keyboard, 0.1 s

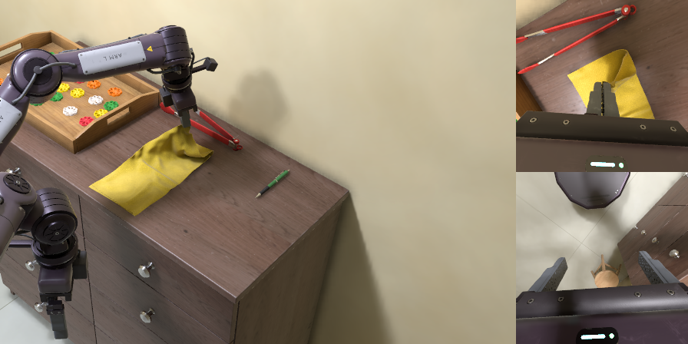R -245 923 690, 0 100 0, -13 0 99, 110. L -89 978 1297, 14 98 15, 39 9 -92, 2. Camera 1079, 6 65 75, 100 -9 0

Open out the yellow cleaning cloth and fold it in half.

L> a4 f8 w9 k1 q6 l1 x1
